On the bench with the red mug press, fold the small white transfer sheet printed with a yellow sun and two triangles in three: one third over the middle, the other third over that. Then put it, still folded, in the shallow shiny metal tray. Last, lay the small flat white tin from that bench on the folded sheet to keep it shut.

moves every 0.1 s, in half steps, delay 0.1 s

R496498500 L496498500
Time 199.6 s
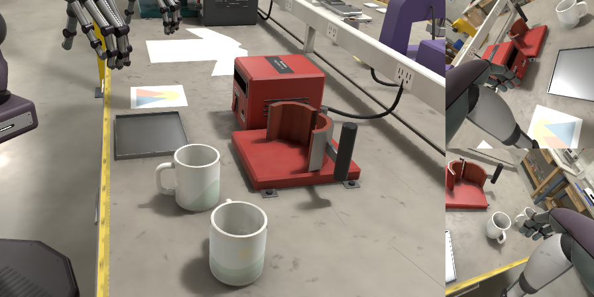C531 R449561431500600503583502444114t515476637i521609641m504609641r487610636l472611618e339498411 L456573521501600500421501562114t515524637i521391641m504391641r487390636l472389618e349493541

Rt508505502i500504499m500501500
Rt538528503i502518494m500509500r500505499l500501500
Rt566565490i503529487m500533495r498518496l497506496
Rt561597465i505539475m500541490r497534489l494513491 L498498499
R498498499t517607447i504526482m500545478r496537483l489521483
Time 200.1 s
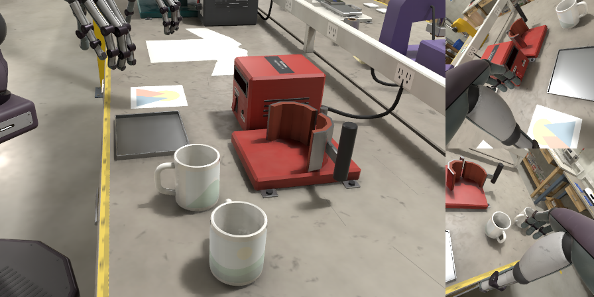C531 R449561431500600503583502444099t572519635i523633631m504633639r486623634l471612617e339498411 L456573521501600500421501561114t515524637i521391641m504391641r487390636l472389618e349493541

Rt482578457i502512490m500525484r497527484l490521481
Ri501508492m500513489r498513489
Rt484512494m500506495r498508492l497507492
Rt491505498m500504496r499505495l498505494
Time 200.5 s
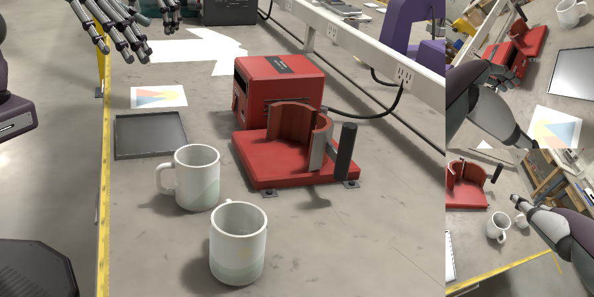C531 R449561431500600503583502444032t570613585i527654615m504666620r483656616l460632602e339498411 L456573521501600500421501561114t515524637i521391641m504391641r487390636l472389618e349493541

Rt495503498l499503496 Lt508495502i500496499m500499500
Rl499503496 Lt538472503i502482494m500491500r500495499l500499500
Lt566435490i503471487m500467495r498482496l497494496
Lt561403465i505461475m500459490r497466489l494487491
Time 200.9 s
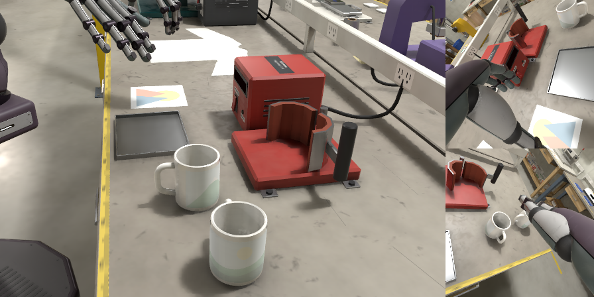C531 R449561431500600503583502444032t562618583i527659610m504670616r482661611l459633600e339498411 L456573521501600500421501561112t541508641i522379637m504384641r487387635l472389618e349493541

Lt516393447i504474482m500455478r496463483l489479483
Lt482422457i502488490m500475484r497473484l490479481
Lt474460477i501492492m500487489r498487489
Lt486487493m500495495r498492492l497493492
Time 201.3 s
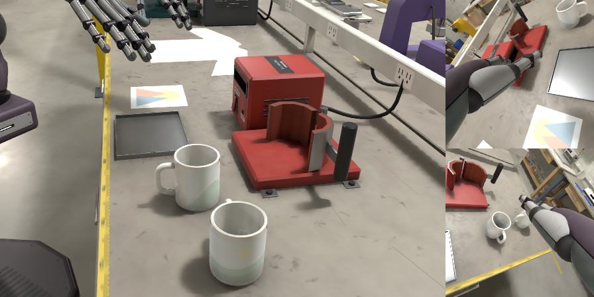C531 R449561431500600503583502444032t562618582i527659610m504670616r482661611l459634600e339498411 L456573521501600500421501561034t574390587i526347617m504334621r483345617l461369603e349493541

Lt491495498m500496496r499495495l498495494
L492498507l499497496
L484498518499502497500l499497496
L472502537499504497500t500499500
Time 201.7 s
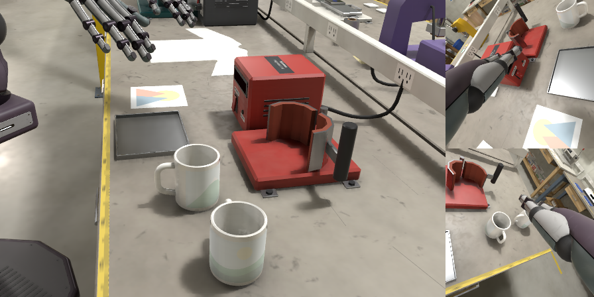C531 R449561431500600503583502444032t562618582i527659610m504670616r482661611l459634599e339498411 L456573521501600500421501561031t561382583i527341610m504330616r482339611l459366599e348493541

L460506554497506496500t501500500
L447512571497508496500
L436516588496510495500t499500500
L426520599497510494500
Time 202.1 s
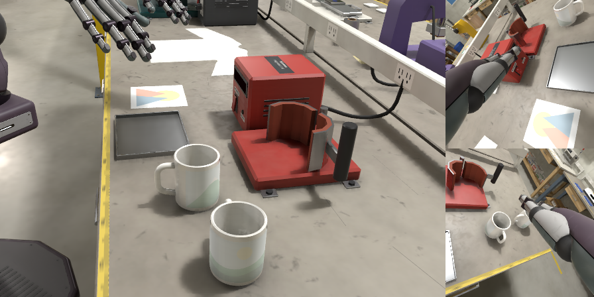C531 R449561431500600503583502444032t562618582i527659610m504670616r482661611l459634599e339498411 L451574529503600499423503564031t562382583i527341610m504330616r482339611l459366599e342495544

L419524602495512493500
L414530599495512493500
L411536591494512495500
L410544586494512495500
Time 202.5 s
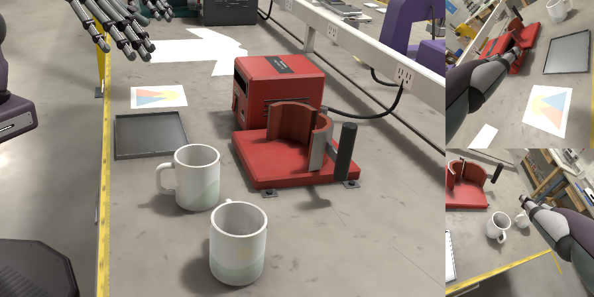C531 R449561431500600503583502444032t562618582i527659610m504670616r482661611l459634599e339498411 L439578545507600496427508568031t561382583i527341610m504330616r482339611l459366599e331500550

L408550581495512493500
L403556578493512492500
L397560575493512492500
L393566566493510492500
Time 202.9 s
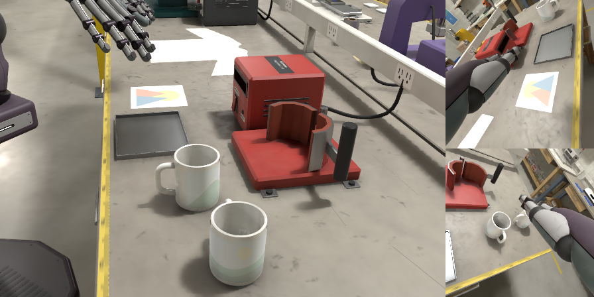C531 R449561431500600503583502444032t562618582i527659610m504670616r482661611l459634599e339498411 L426586557510599492432513572031t561382583i527341610m504330616r482339611l459366599e320507555

L392572556493510492500
L394578546493510492500
L398584539492510494500
L402588532492510494500
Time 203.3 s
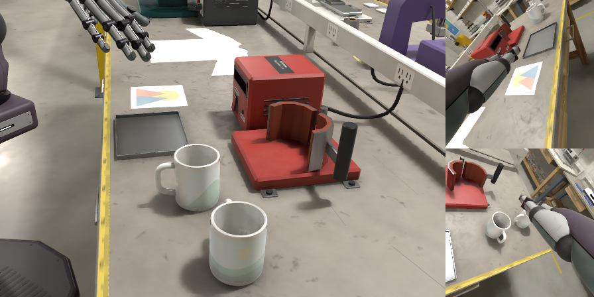C531 R449561431500600503583502444032t562618582i527659610m504670616r482661611l459634599e339498411 L412595566514598487436519575031t561382583i527341610m504330616r482339611l459366599e311514558

L402594523492510494500e447556511
L402596514492508494500
L405598509492508494500
L415594507492506494500
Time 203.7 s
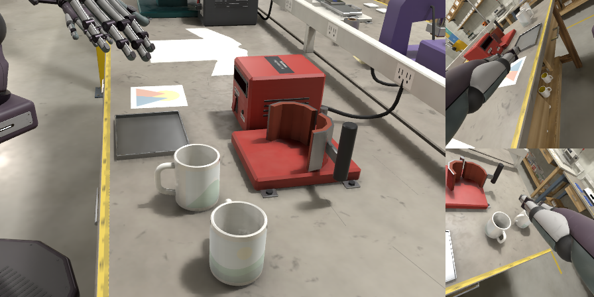C531 R449561431500600503583502444032t562618582i527659610m504670616r482661611l459634599e339498411 L395611570518597482442525577031t561382583i527341610m504330616r482339611l459366599e300526560

L428586503494506495500
L442570499
L454556496496504498500
L467538494
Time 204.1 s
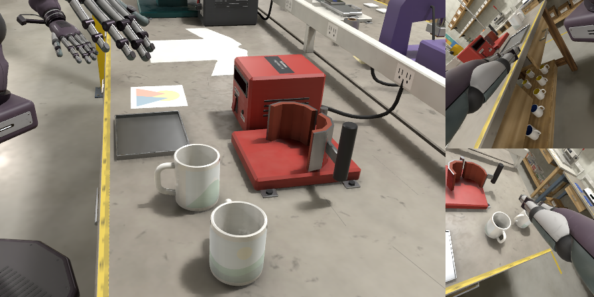C531 R449561431500600503583502444032t562618582i527659610m504670616r482661611l459634599e339498411 L386623571520595478445530578031t561382583i527341610m504330616r482339611l459366599e296533561

hold
L490508497
hold
hold
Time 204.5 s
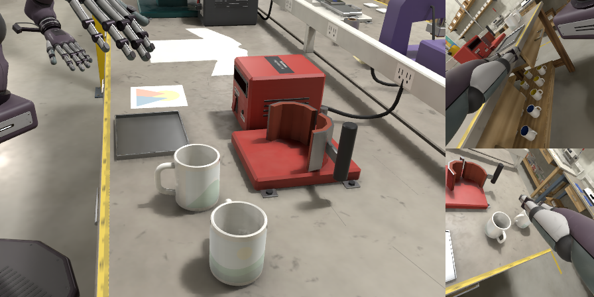C531 R449561431500600503583502444032t562618582i527659610m504670616r482661611l459634599e339498411 L382628570520595476446531578031t561382583i527341610m504330616r482339611l459366599e294535561

hold
hold
hold
L499498497
L499496497
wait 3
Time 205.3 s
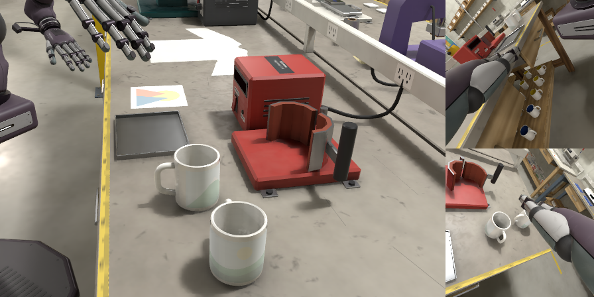C531 R449561431500600503583502444032t562618582i527659610m504670616r482661611l459634599e339498411 L382627570520595477446531578031t561382583i527341610m504330616r482339611l459366599e294535561

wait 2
R501508498497498501500
R504520500495496502500
R510538503489492503500
R513554505484488505500
R519574508478484507500
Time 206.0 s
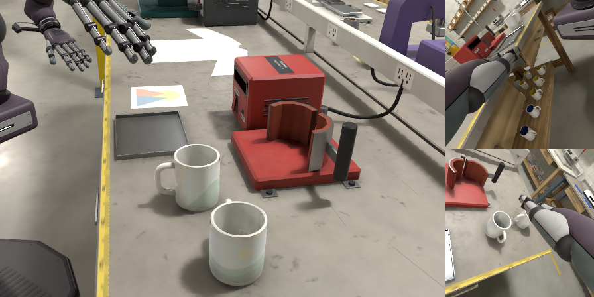C531 R450564431499600499584501446032t562618582i527659610m504670616r482661611l459634599e341499412 L382627570520595477446531578031t561382583i527341610m504330616r482339611l459366599e294535561

R522590509471480507500e554526517
R527606514468474510500
R526622520463470510500
R525636525460464511500e577546534
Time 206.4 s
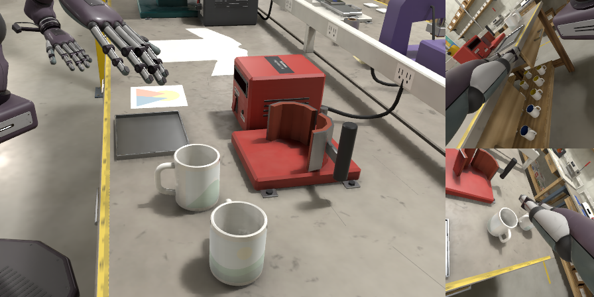C531 R452576432496599487589498454032t562618582i527659610m504670616r482661611l459634599e347502414 L382627570520595477446531578031t561382583i527341610m504330616r482339611l459366599e294535561

R526650532456456511500
R524660540455450513500e586562543
R521670547452444513500
R527664564460438508500l499503496e583574548
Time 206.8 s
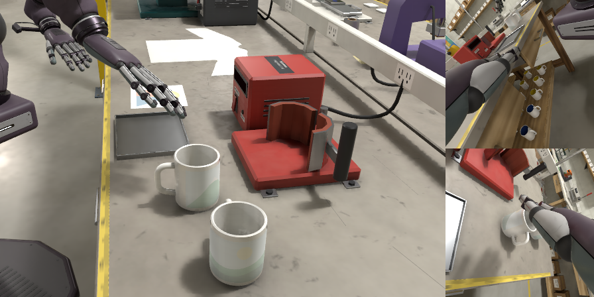C531 R456601436495592462597496477032t562618582i527659610m504670616r482661611l459634599e363512421 L382627570520595477446531578031t561382583i527341610m504330616r482339611l459366599e294535561

R556624595477428488500e568566538
R584574632501420471500
R595532667521412464500e536542512
R584510693532408465500 Ll499497496
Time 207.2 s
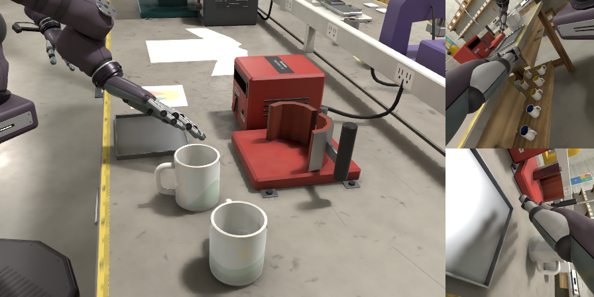C531 R465620450516586452598490515032t562618582i527659610m504670616r482661611l459635598e372521427 L382627570520595477446531578031t561382583i527341610m504330616r482339611l459366599e294535561

R559500707537404472500
R527498711537402481500
R505496692537406490500e526540493
R494496653535414498500
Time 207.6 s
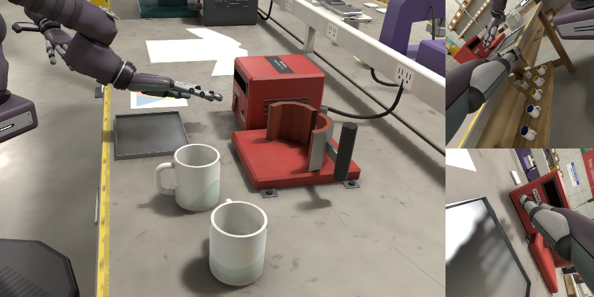C531 R475621478542588478581473552032t562618582i527659610m504670616r482661611l459635598e375525428 L382627570520595477446531578031t561382583i527341610m504330616r482339611l459365598e294535561

R489498607533422506500
R484502569529430513500e527550462
R477506540523436517500
R470510518519440519500
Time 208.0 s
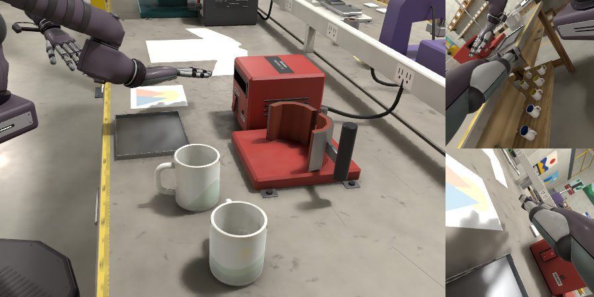C531 R473621500542589515551463578032t561618582i527659610m504670616r482661611l459635598e380533424 L382627570520595477446531578031t561382583i527341610m504330616r482339611l459365598e294535561

R464514499512446520500e521546464
R460518486509450523500
R459520474504454522500e516540470
R460522465500460522500e514538473
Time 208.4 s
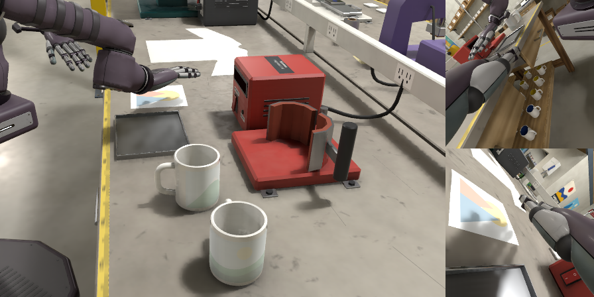C531 R467623501526592531530462587032t561618582i527659610m504670616r482661611l458635598e383539419 L382627570520595477446531578031t561382583i527341610m504330616r482339611l459365598e294535561

R461520462498466521500
R465520459494470520500e508530480
R470516462495476518500
R474514464494480515500
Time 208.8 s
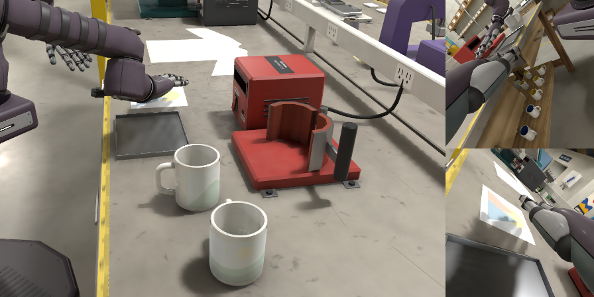C531 R460626495510594533517466592032t561618582i527659610m504670616r482661611l458635598e384544416 L382627570520595477446531578031t561382583i527341610m504330616r482339611l459365598e294535561

R479510471496486512500
R484506478496490507500
R491504486
hold
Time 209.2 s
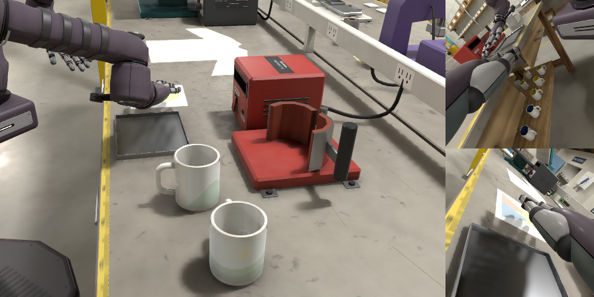C531 R457628491502595532512469594032t561618582i527659610m504670616r482661611l458635598e385545415 L382627570520595477446531578031t561382583i527341610m504330616r482339611l459365598e294535561

Rl500501498
hold
Rl500502497
hold
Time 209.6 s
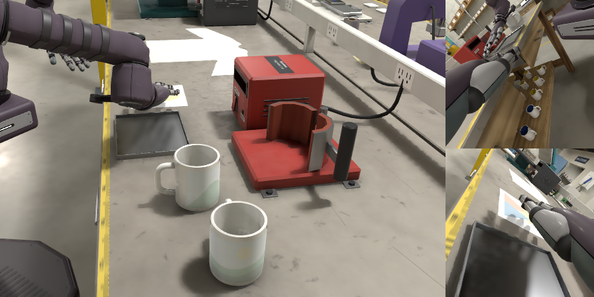C531 R457628490501595531512469594032t561618582i527659610m504670616r482661611l459634599e385546415 L382627570520595477446531578031t561382583i527341610m504330616r482339611l459365598e294535561

Rl500503497 Ll500499498
Ll500498497
Rl499503496
R496498498l499502497 Ll500497497
Rl500500499
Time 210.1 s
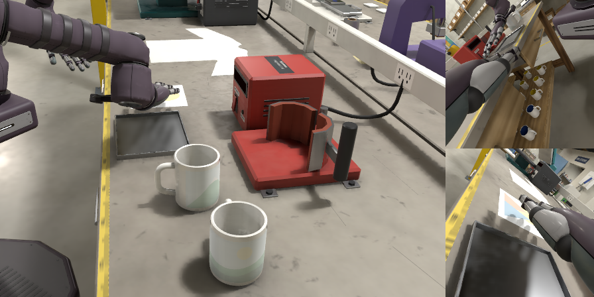C531 R457628490501595531512469594032t561618582i527659610m504670616r482661611l459637596e385546415 L382627570520595477446531578031t561382583i527341610m504330616r482339611l459366599e294535561

Rl500499501 Ll499497496
hold
Ll500500499
Ll500501501
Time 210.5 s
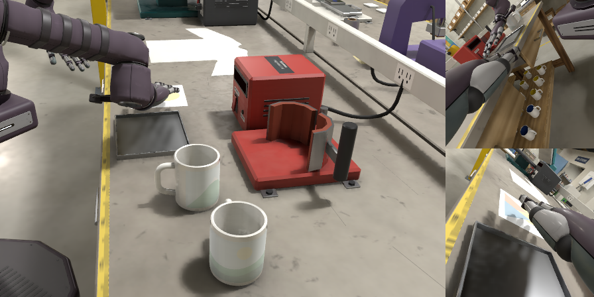C531 R457628490501595531512469594032t561618582i527659610m504670616r482661611l458636596e385545415 L382627570520595477446531578031t561382583i527341610m504330616r482339611l458362594e294535561

hold
Ll500501501
R498498499496500498500
R500500500494500495500
R502502501488500489500
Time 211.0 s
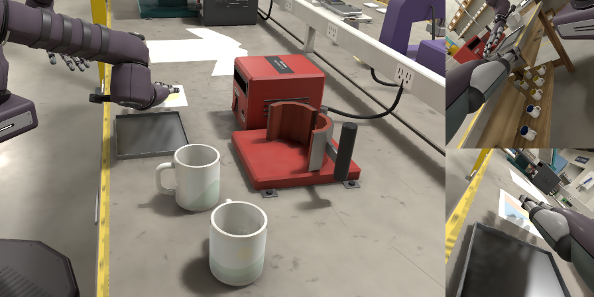C531 R457628490501595530511470595032t561618582i527659610m504670616r482661611l458636596e384545415 L382627570520595477446531578031t561382583i527341610m504330616r482339611l459364596e294535561

R504506500484502487500
R506508501480502483500
R506508501480502483500
R506508501482500484500
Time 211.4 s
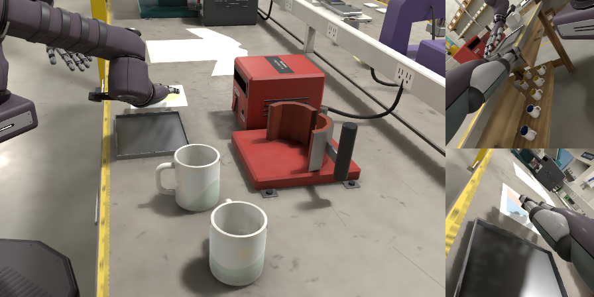C531 R458630490508597523510477597032t561618582i527659610m504670616r482661611l458636596e383541418 L382627570520595477446531578031t561382583i527341610m504330616r482339611l459364596e294535561

R504506500486500488500
hold
hold
hold
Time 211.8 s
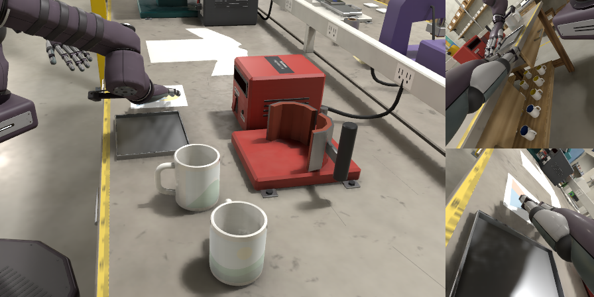C531 R459631490514598515509483598032t561618582i527659610m504670616r482661611l458636596e383539421 L382627570520595477446531578031t561382583i527341610m504330616r482339611l459364596e294535561

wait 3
R499500497
R498502499
R498504499
R498506499
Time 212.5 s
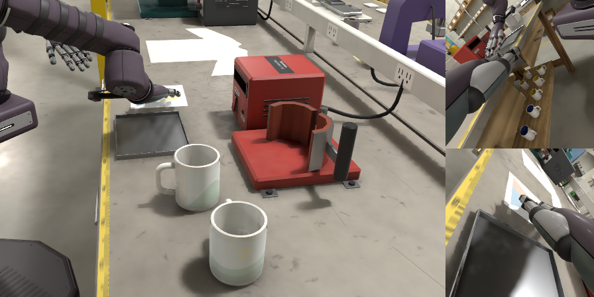C531 R459631490514598515509484598032t561618582i527659610m504670616r482661611l458636596e383539421 L382627570520595477446531578031t561382583i527341610m504330616r482339611l459364596e294535561

R496508498
R496508498
R496508498
R498508499
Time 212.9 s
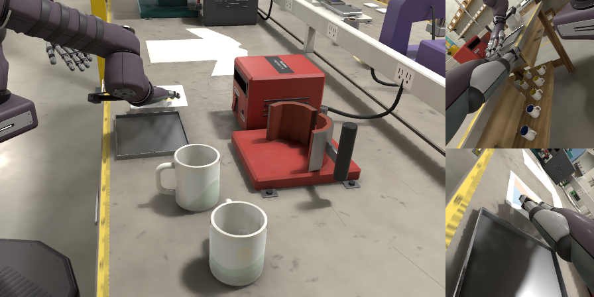C531 R459633490514598515509484598032t561618582i527659610m504670616r482661611l458636596e383539421 L382627570520595477446531578031t561382583i527341610m504330616r482339611l459364596e294535561

R500508500
R500508500
R500508500
R499508497m501500501
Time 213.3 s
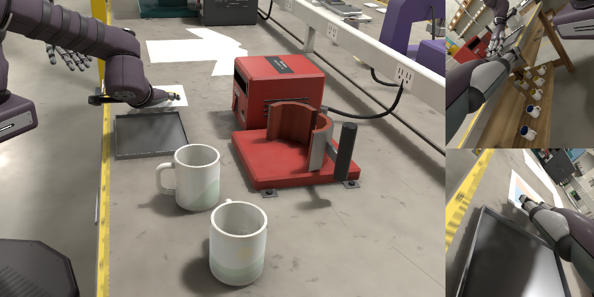C531 R459634490514598515509483598032t561618582i527660609m504671615r482661611l458636596e383540421 L382627570520595477446531578031t561382583i527341610m504330616r482339611l459364596e294535561

R499508497498500499500
R498498499500500500500m501498502
R498498499m500497503
Ri500498502
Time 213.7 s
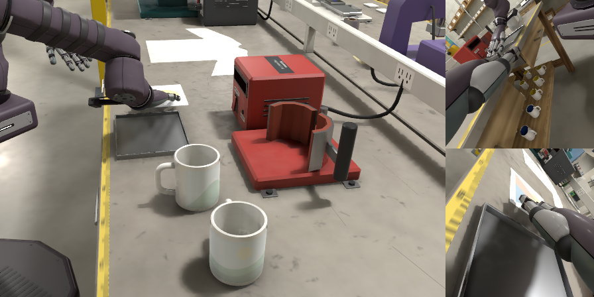C531 R459634490514598516509482598033t561618582i527660609m504672615r482661611l458636596e384541420 L382627570520595477446531578031t561382583i527341610m504330616r482339611l459364596e294535561

Ri500499502m501498503
Rm501498503
Rm501497503
hold
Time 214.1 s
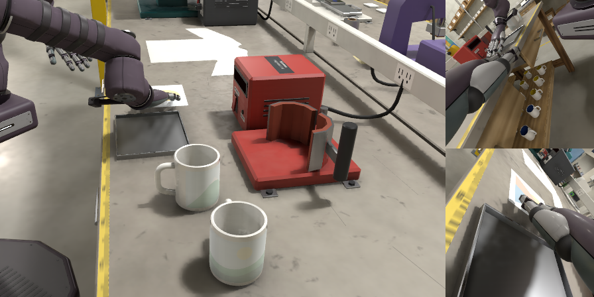C531 R459634490514598516509482598032t561618582i527660610m504671616r482661611l458636596e384541420 L382627570520595477446531578031t561382583i527341610m504330616r482339611l459364596e294535561

R499500497496500500500
R499502497
hold
R498504499i500499501m501497504
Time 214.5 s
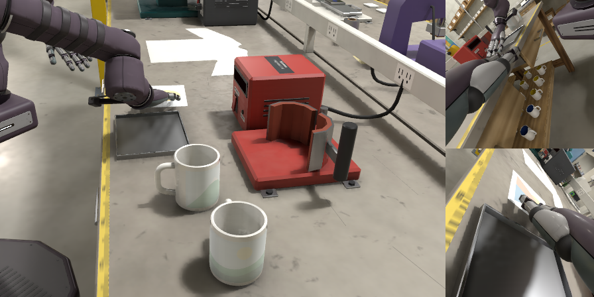C531 R459634490514598516509483598033t561618582i527660610m504671615r482661611l458636596e383540420 L382627570520595477446531578031t561382583i527341610m504330616r482339611l459364596e294535561

R496504498i500498501
R491504500
R485502499
R478502500i500498502m501496505
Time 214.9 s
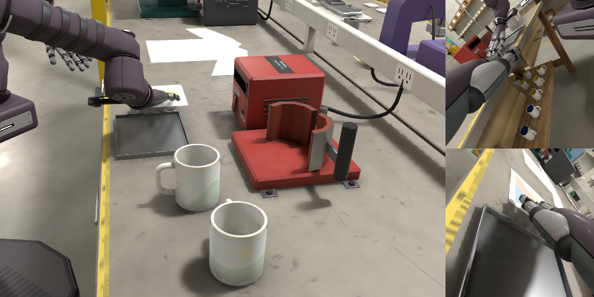C531 R458634490515598516509483598033t561618582i527659609m504672615r482661611l458636596e383540420 L382627570520595477446531578031t561382583i527341610m504330616r482339611l459364596e294535561

R470502500m501495505
R463504501
R459504501
R455504499
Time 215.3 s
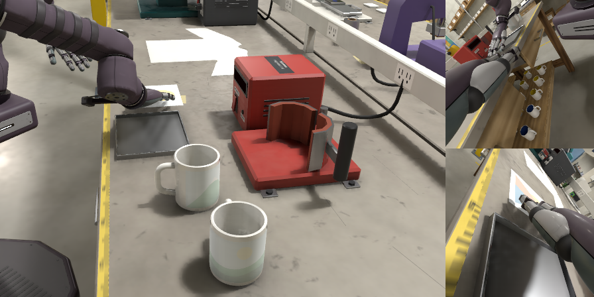C531 R454634491515598516509483598032t561618582i526659610m504671616r482661611l458636596e382538419 L382627570520595477446531578031t561382583i527341610m504330616r482339611l459364596e294535561

R455504499497498501500m502496505
R454504498i501499502
R454504501497496501500
R453504500
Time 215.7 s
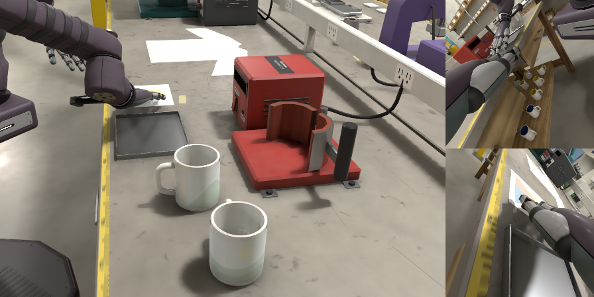C531 R447634491515598516509482598032t561618582i527659610m504671616r482661611l458636596e380534416 L382627570520595477446531578031t561382583i527341610m504330616r482339611l459364596e294535561

R453504500
R453504500496498500500m502495505
R454504501
R454504501496498500500
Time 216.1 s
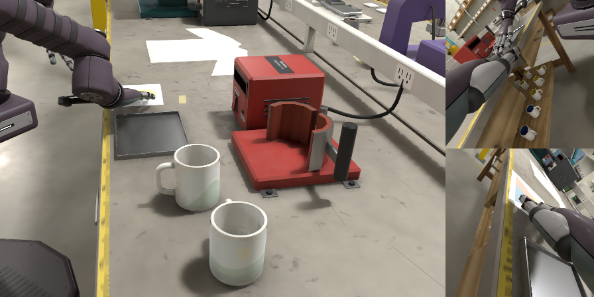C531 R441634491515598517508482598032t561618582i527659610m504671616r482661611l458636596e377531413 L382627570520595477446531578031t561382583i527341610m504330616r482339611l459364596e294535561

R457504500
R460504499m503496505
R466504500
R473504499
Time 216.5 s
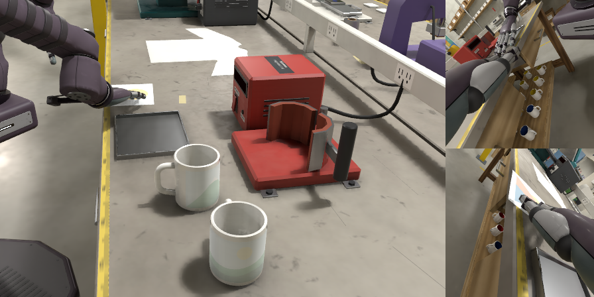C531 R435634491515597517508482598032t561618582i527659610m504671616r482661611l458636596e376529412 L382627570520595477446531578031t561382583i527341610m504330616r482339611l459364596e294535561

R480504499
hold
R492504498
R496504500496498500500i501498501m503495506
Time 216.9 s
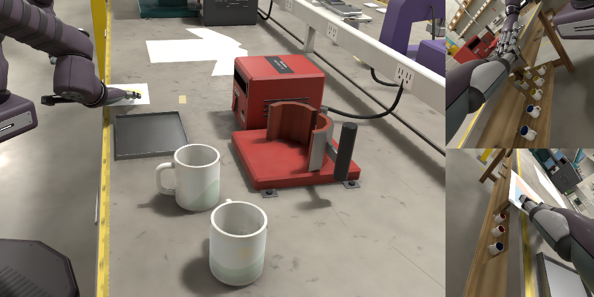C531 R433634491515598517508482598032t561618582i527659610m504671616r482661611l458636596e375528411 L382627570520595477446531578031t561382583i527341610m504330616r482339611l459364596e294535561

hold
Rm502494506
hold
hold
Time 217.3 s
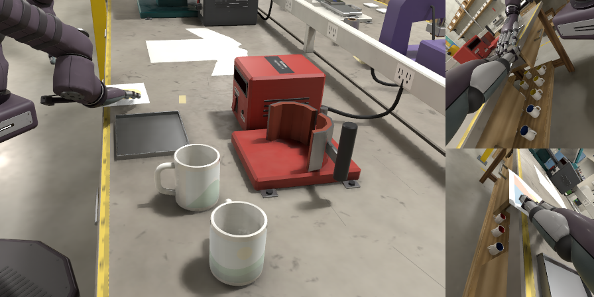C531 R433634492515597517508482598032t561618582i527658610m505671616r482661611l458636596e375528411 L382627570520595477446531578031t561382583i527341610m504330616r482339611l459364596e294535561

Ri500500501 L496504495500498500500
L492508494
L489514487500494500500
Rm501494506 L484520483500492500500
